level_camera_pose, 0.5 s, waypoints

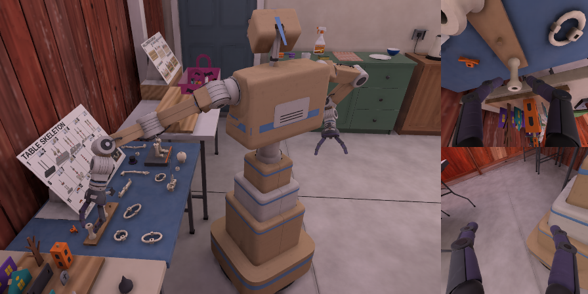R 574 827 1281, -16 51 -85, -91 26 33, 126, tips 0 -74 146, 0 74 147. L -489 813 759, -22 87 -45, 89 0 -45, 40, tips 0 29 146, 0 -28 147. Base. Camera 881, 0 53 85, 100 1 0
R644707570484551415409526533126t500500500i500500500 L378703440478587455589500455040t500500500i500500500 B500500500

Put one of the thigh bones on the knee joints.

L378705440478587455589500455038t500497500i500502500
